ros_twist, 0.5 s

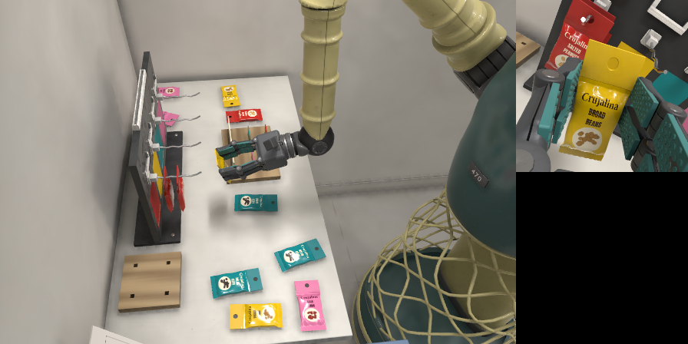R 710 -258 178, 96 -14 -26, -8 -97 23, 46. Base. Camera 836 439 951, -19 -63 -75, -96 28 0

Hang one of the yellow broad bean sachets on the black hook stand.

twist: {linear: {x: 0.025, y: -0.101, z: 0.006}, angular: {x: 0.34, y: -0.52, z: -0.13}}
gripper: {position: 0.044}
cmd_vel: {linear: {x: 0.000, y: 0.000}, angular: {z: 0.000}}
